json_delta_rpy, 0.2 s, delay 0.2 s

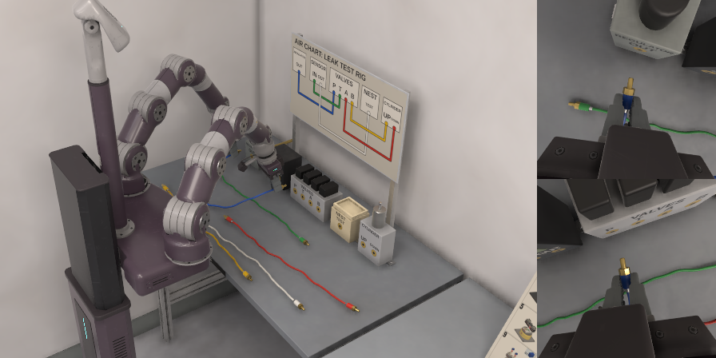R 539 80 90, 26 -4 -96, -13 -99 1, 13. L 535 354 88, 26 3 -97, 11 -99 0, 13. Base. Camera -612 -1555 1438, 47 69 -55, 83 -56 0

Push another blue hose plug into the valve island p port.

{"right": {"position": {"x": 9.1, "y": -0.2, "z": -11.1}, "rotation": {"roll": 0.1, "pitch": 0.0, "yaw": 1.2}, "grip": 0.00}, "left": {"position": {"x": 9.5, "y": -0.2, "z": -10.6}, "rotation": {"roll": 0.0, "pitch": 0.1, "yaw": -1.0}, "grip": 0.00}}
